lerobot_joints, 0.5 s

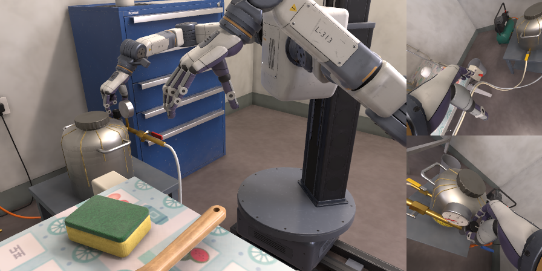R joints 85 34 -89 86 -107 53 -158, 654 -91 224, 0 0 -100, 83 56 0, 18, tips 17 25 124, 14 70 124, 6 45 69, -10 42 62, -21 41 56. L joints -13 80 52 115 84 -94 17, 413 474 418, 0 0 -100, -100 0 0, 96, tips 15 12 123, 21 -106 124, 4 -106 125, -13 -107 122, -28 -104 102. Torso joints 377. Base. Camera 482 1045 621, -11 -90 -42, -99 13 -4
{"right_j1.pos": 85.2, "right_j2.pos": 34.1, "right_j3.pos": -89.4, "right_j4.pos": 85.8, "right_j5.pos": -107.1, "right_j6.pos": 52.9, "right_j7.pos": -157.6, "right_grip.pos": 18, "right_thumb_x.pos": 16.8, "right_thumb_y.pos": 25.0, "right_thumb_z.pos": 124.3, "right_index_x.pos": 14.4, "right_index_y.pos": 70.4, "right_index_z.pos": 124.4, "right_middle_x.pos": 6.5, "right_middle_y.pos": 44.9, "right_middle_z.pos": 68.9, "right_ring_x.pos": -9.9, "right_ring_y.pos": 41.8, "right_ring_z.pos": 61.7, "right_little_x.pos": -21.1, "right_little_y.pos": 40.5, "right_little_z.pos": 55.6, "left_j1.pos": -13.0, "left_j2.pos": 79.5, "left_j3.pos": 51.7, "left_j4.pos": 115.0, "left_j5.pos": 84.4, "left_j6.pos": -94.0, "left_j7.pos": 16.7, "left_grip.pos": 100, "left_thumb_x.pos": 15.0, "left_thumb_y.pos": 12.0, "left_thumb_z.pos": 123.1, "left_index_x.pos": 21.1, "left_index_y.pos": -105.6, "left_index_z.pos": 124.2, "left_middle_x.pos": 4.0, "left_middle_y.pos": -106.2, "left_middle_z.pos": 125.3, "left_ring_x.pos": -12.6, "left_ring_y.pos": -106.9, "left_ring_z.pos": 121.5, "left_little_x.pos": -28.2, "left_little_y.pos": -104.4, "left_little_z.pos": 102.2, "t1.pos": 377.4, "forward.pos": 0.0, "left.pos": 0.0, "turn_left.pos": 0.0}

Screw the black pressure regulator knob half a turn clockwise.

{"right_j1.pos": 85.2, "right_j2.pos": 34.1, "right_j3.pos": -89.4, "right_j4.pos": 85.7, "right_j5.pos": -107.1, "right_j6.pos": 52.9, "right_j7.pos": -157.6, "right_grip.pos": 5, "right_thumb_x.pos": -2.0, "right_thumb_y.pos": 34.1, "right_thumb_z.pos": 124.5, "right_index_x.pos": 33.6, "right_index_y.pos": 62.2, "right_index_z.pos": 124.6, "right_middle_x.pos": 6.4, "right_middle_y.pos": 44.9, "right_middle_z.pos": 69.9, "right_ring_x.pos": -9.9, "right_ring_y.pos": 41.8, "right_ring_z.pos": 61.7, "right_little_x.pos": -20.8, "right_little_y.pos": 40.5, "right_little_z.pos": 55.7, "left_j1.pos": -13.0, "left_j2.pos": 79.5, "left_j3.pos": 51.7, "left_j4.pos": 115.0, "left_j5.pos": 84.4, "left_j6.pos": -93.9, "left_j7.pos": 16.7, "left_grip.pos": 100, "left_thumb_x.pos": 15.0, "left_thumb_y.pos": 11.9, "left_thumb_z.pos": 123.1, "left_index_x.pos": 21.1, "left_index_y.pos": -105.6, "left_index_z.pos": 124.2, "left_middle_x.pos": 4.0, "left_middle_y.pos": -106.2, "left_middle_z.pos": 125.3, "left_ring_x.pos": -12.6, "left_ring_y.pos": -106.9, "left_ring_z.pos": 121.5, "left_little_x.pos": -28.2, "left_little_y.pos": -104.3, "left_little_z.pos": 102.2, "t1.pos": 377.4, "forward.pos": -0.1, "left.pos": 0.1, "turn_left.pos": 0.0}
